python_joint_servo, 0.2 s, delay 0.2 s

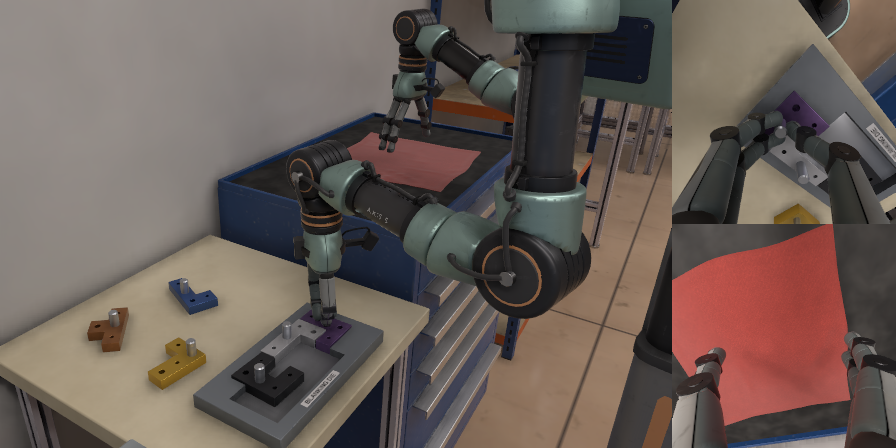R joints 27 0 88 0 -115 -90, 545 -237 1033, 0 0 -100, 0 100 0, 126, tips 0 -75 146, 12 74 147, -12 74 147. L joints -13 4 113 5 -102 -37, 333 250 904, -5 -1 -100, -78 62 3, 0, tips 0 10 145, 12 -10 146, -12 -5 145. Torso joints 886. Base. Camera -180 801 1416, 60 -67 -43, -74 -67 2
right.servo_j([0.476, -0.001, 1.527, -0.002, -2.003, -1.570])
right.gripper.move(0.126)
right.move_thumb(0.000, -0.075, 0.146)
right.move_index(0.012, 0.074, 0.147)
right.move_middle(-0.012, 0.074, 0.147)
left.servo_j([-0.234, 0.069, 1.969, 0.081, -1.779, -0.641])
left.gripper.move(0.000)
left.move_thumb(0.000, 0.010, 0.145)
left.move_index(0.012, -0.010, 0.146)
left.move_middle(-0.012, -0.005, 0.145)
torso.move(0.886)
base.move(0.000, 0.000, 0.000)

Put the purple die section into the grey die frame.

left.servo_j([-0.233, 0.069, 1.969, 0.080, -1.780, -0.641])
left.gripper.move(0.027)
left.move_thumb(0.000, 0.022, 0.146)
left.move_index(0.012, -0.021, 0.147)
left.move_middle(-0.012, -0.022, 0.147)
